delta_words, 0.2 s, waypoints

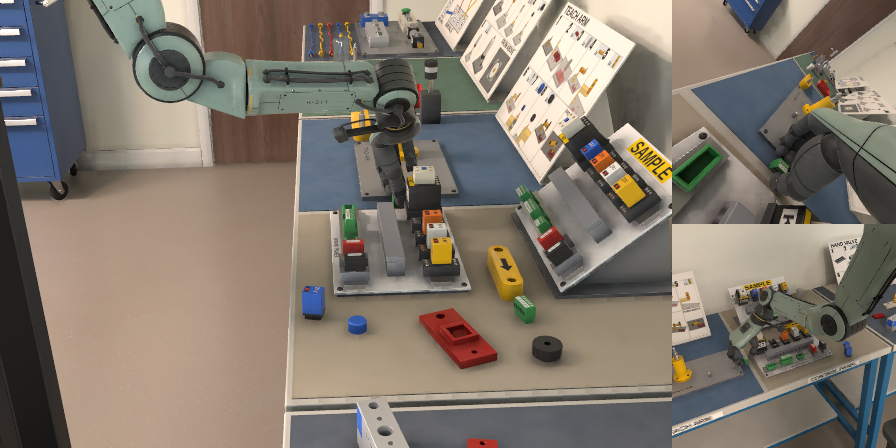R 96 577 1369, 21 98 2, -10 0 99, 28, tips 19 33 149, 30 80 150, 8 79 150, -13 48 80. Base. Camera 595, -1 42 91, 100 3 0

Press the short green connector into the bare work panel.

R right 1 down 1 tipaway 0 open 1t500500499i500500500m500501500r500500500 B500500500
